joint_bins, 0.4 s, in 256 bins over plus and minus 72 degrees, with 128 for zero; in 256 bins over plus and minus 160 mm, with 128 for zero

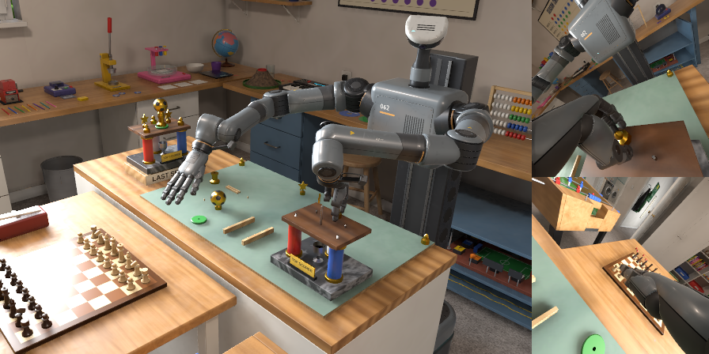R joints 60 61 -55 76 74 -53 13, 735 -319 121, 0 0 -100, 97 25 0, 29, tips 59 103 74, 33 143 96, 6 153 101, -22 144 97. L joints 82 42 -65 69 126 -106 -101, 563 103 175, -2 -1 -100, 88 48 -2, 30, tips 17 -24 124, 26 -70 125, 6 -70 125, -13 -40 65. Torso joints 564. Base. Camera 1520 833 799, -63 -67 -40, -73 68 2

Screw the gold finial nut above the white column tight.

128 128 128 129 128 128 129 75 128 128 128 128 128 128 128 128 128 128 128 128 123 143 129 144 132 152 158 81 128 128 128 128 128 128 128 128 128 128 128 129 129 128 128 128
